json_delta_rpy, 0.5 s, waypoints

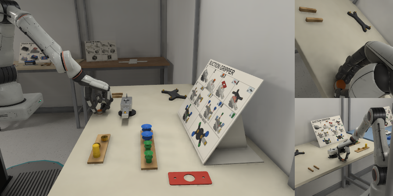R 595 -254 876, 2 1 -100, 91 40 2, 19, tips 21 44 177, 34 83 179, 9 85 178, -14 57 90, -30 56 81. Base. Camera 696 -1262 1253, 13 94 -31, 99 -15 -2

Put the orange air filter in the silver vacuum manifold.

{"arm": {"position": {"x": 6.4, "y": -0.7, "z": 22.4}, "rotation": {"roll": 0.0, "pitch": 0.0, "yaw": 0.3}, "grip": 0.03, "thumb": {"thumb_x": 1.6, "thumb_y": 12.1, "thumb_z": -2.9}, "index": {"index_x": -1.7, "index_y": -7.4, "index_z": -2.6}, "middle": {"middle_x": -0.1, "middle_y": -3.5, "middle_z": -1.6}, "ring": {"ring_x": 0.1, "ring_y": 1.0, "ring_z": -6.6}, "little": {"little_x": 0.2, "little_y": 1.6, "little_z": -5.5}}}
